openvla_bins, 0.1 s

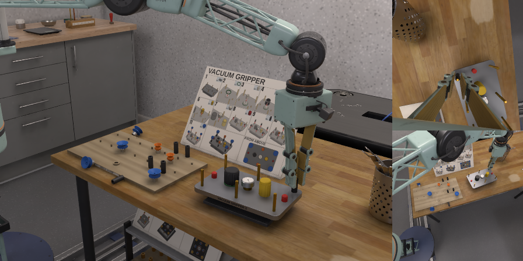R 265 124 1183, 0 93 38, -87 18 -45, 18. Base. Camera 650, 0 -93 -37

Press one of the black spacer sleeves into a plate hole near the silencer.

128 128 128 128 128 128 43 128 128 128
